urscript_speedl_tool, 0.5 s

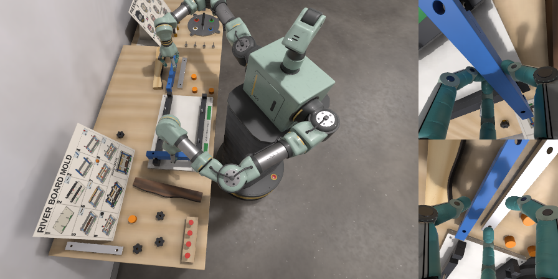R -226 909 914, 0 100 0, 100 0 -9, 56, tips 0 -36 146, 31 18 147, -31 18 146. L -159 894 365, -3 100 1, -10 0 -99, 15, tips 0 28 146, 5 -6 143, -8 -6 143. Base. Camera 1002, -1 90 43, 100 1 0

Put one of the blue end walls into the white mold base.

speedl(in_tool([0.000, 0.000, 0.000, 0.00, 0.00, 0.00]), a=5) # right
rq_move(155) # right
set_thumb([0.000, 0.000, 0.000]) # right
set_index([0.000, 0.000, 0.000]) # right
set_middle([0.000, 0.000, 0.000]) # right
speedl(in_tool([0.000, 0.001, 0.006, -0.01, -0.04, 0.03]), a=5) # left
rq_move(255) # left
set_thumb([0.000, 0.000, -0.002]) # left
set_index([0.003, -0.001, 0.003]) # left
set_middle([0.000, 0.000, 0.000]) # left
set_base([0.000, 0.000, 0.000])
